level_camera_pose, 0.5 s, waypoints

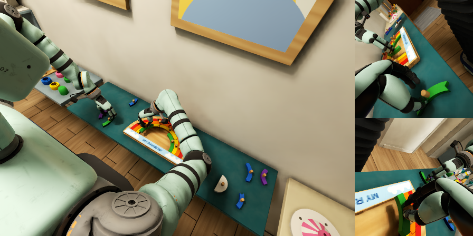R -101 644 497, -2 100 -1, -99 -2 11, 4, tips 13 30 104, 21 46 106, 5 46 105. L -297 662 556, 0 100 0, -93 0 38, 26, tips 12 -20 104, 20 -58 105, 5 -59 105. Base. Camera 707, 6 76 65, 100 -8 0
R475661374498600499401498511004t500500500i500500500m500500500 L426666389500600500407500538026t500500500i500500500m500500500 B500500500

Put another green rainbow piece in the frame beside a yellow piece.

R475667374496600499401496513000t501508498i499495498m501497499 L426666389500600500407500538027
